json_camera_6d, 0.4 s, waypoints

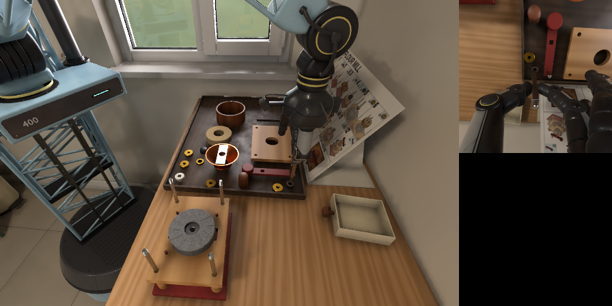R 171 -2 559, 3 75 66, 11 -66 74, 4, tips 0 -16 175, 30 95 176, 0 11 177, -30 100 175. Camera 1364, -3 -75 -66
{"arm": {"position": [0.171, -0.002, 0.559], "rotation": [-0.993, -0.050, 0.108, 0.114, -0.661, 0.742], "gripper": 0.004, "thumb": [0.000, -0.016, 0.175], "index": [0.030, 0.095, 0.176], "middle": [0.000, 0.011, 0.177], "ring": [-0.030, 0.100, 0.175]}}

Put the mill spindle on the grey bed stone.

{"arm": {"position": [0.140, -0.074, 0.461], "rotation": [-0.994, -0.047, 0.097, 0.104, -0.665, 0.740], "gripper": 0.000, "thumb": [0.000, -0.001, 0.168], "index": [0.030, 0.095, 0.176], "middle": [0.000, -0.013, 0.165], "ring": [-0.030, 0.099, 0.175]}}
